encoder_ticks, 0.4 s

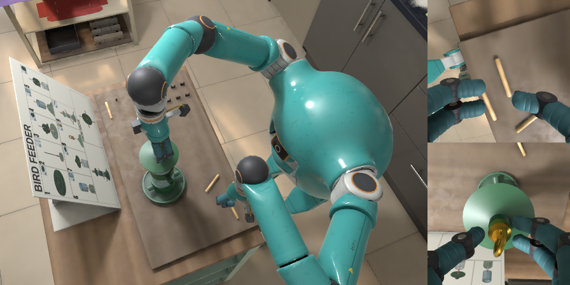R joints 148 39 -81 56 118 -111 -41, 531 -34 264, -1 1 -100, -10 100 1, 29, tips 0 -24 145, 12 23 147, -12 22 147. L joints 125 69 -67 129 -65 94 72, 360 126 85, 0 0 -100, 95 -30 0, 24, tips 0 21 130, 12 -20 130, -12 -20 131. Torso joints 381. Base. Camera 597 357 1019, -23 -41 -88, -93 37 7
3736,2492,1130,2683,3386,780,1581,29,0,-24,145,12,23,147,-12,22,147,3466,2837,1290,3513,1306,3120,2869,24,0,21,130,12,-20,130,-12,-20,131,381,0,0,2048

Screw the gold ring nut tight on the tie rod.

3723,2482,1164,2671,3355,759,972,29,0,-24,145,12,23,147,-12,22,147,3468,2837,1291,3512,1307,3122,2870,24,0,21,130,12,-20,130,-12,-20,130,380,0,0,2048
